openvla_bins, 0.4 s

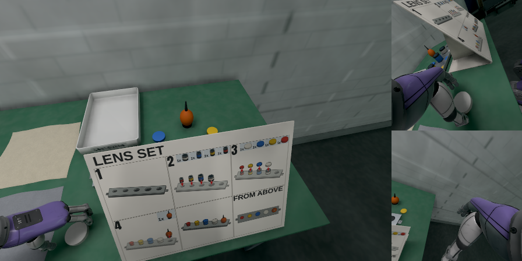R 324 -131 169, 0 64 77, 21 -75 63, 96, tips 15 -12 123, 21 106 124, 4 106 125, -13 107 122. L -314 253 443, 0 64 77, -73 52 -44, 72, tips 15 -3 125, 24 -90 125, 6 -90 126, -10 -40 66. Base. Head 12 50. Camera 539, 0 -64 -77

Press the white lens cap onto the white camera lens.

128 128 128 128 128 128 255 128 128 128 128 128 128 128 128 128 128 128 128 128 134 138 128 128 128 191 128 128 128 128 128 128 128 128 128 128 128 128 128 128 128 128 128
